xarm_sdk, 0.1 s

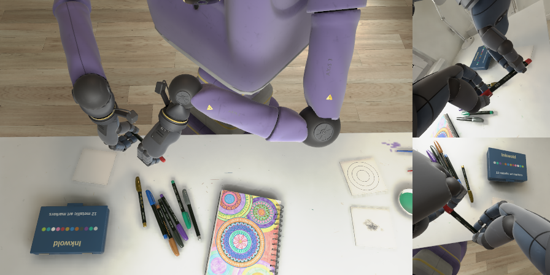R 461 55 867, -65 -2 -76, 76 3 -65, 4, tips 17 29 106, 26 49 107, 7 49 107. L 453 143 867, -2 -2 -100, -100 -2 2, 6, tips 17 -29 105, 26 -51 106, 7 -51 106. Camera 630 484 1588, -36 -34 -87, -70 72 0
right.set_servo_cartesian([460.6, 54.9, 866.6, -139.8, -0.3, 91.9])
right.set_gripper_position(40)
right.move_thumb(17.5, 29.1, 105.9)
right.move_index(26.3, 48.5, 106.5)
right.move_middle(7.2, 48.5, 106.5)
left.set_servo_cartesian([453.0, 143.1, 867.2, 178.7, -1.1, -88.6])
left.set_gripper_position(65)
left.move_thumb(17.5, -29.2, 105.1)
left.move_index(26.3, -51.1, 105.8)
left.move_middle(7.2, -51.1, 105.8)

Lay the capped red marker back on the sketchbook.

right.set_servo_cartesian([461.0, 53.5, 866.2, -139.7, -0.2, 92.0])
right.set_gripper_position(0)
right.move_thumb(18.4, 46.1, 99.9)
right.move_index(26.3, 35.8, 99.9)
right.move_middle(7.2, 40.8, 102.9)
left.set_servo_cartesian([453.1, 143.4, 867.0, 178.7, -0.9, -88.5])
left.set_gripper_position(0)
left.move_thumb(18.5, -43.2, 100.1)
left.move_index(26.3, -41.0, 101.0)
left.move_middle(7.2, -46.0, 104.0)
